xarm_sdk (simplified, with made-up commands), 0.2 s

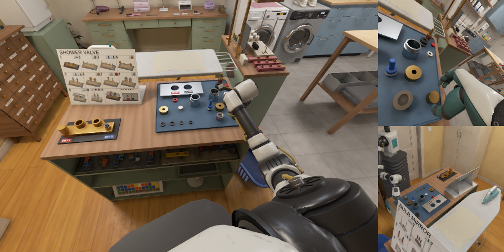R 488 -513 73, 0 0 -100, 65 -76 0, 52, tips 15 13 124, 24 80 125, 6 81 126, -10 40 67, -21 39 60. Base. Head -25 50. Camera 66 -38 642, 57 -27 -77, -42 -91 0
arm.set_servo_cartesian([488.1, -513.2, 72.5, -179.8, 0.1, 40.9])
arm.set_gripper_position(461)
arm.move_thumb(15.2, 13.3, 124.0)
arm.move_index(23.7, 80.1, 125.1)
arm.move_middle(6.0, 80.6, 125.5)
arm.move_ring(-9.9, 40.1, 66.6)
arm.move_little(-20.9, 38.9, 59.9)
base.move(0.0, 0.0, 0.0)
head.move(-25.0, 50.0)

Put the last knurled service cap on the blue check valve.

arm.set_servo_cartesian([488.5, -512.8, 66.1, -180.0, -0.1, 40.9])
arm.set_gripper_position(462)
arm.move_index(23.7, 80.2, 125.1)
arm.move_ring(-10.0, 39.4, 66.1)
arm.move_little(-20.6, 38.9, 59.9)
head.move(-24.9, 50.0)
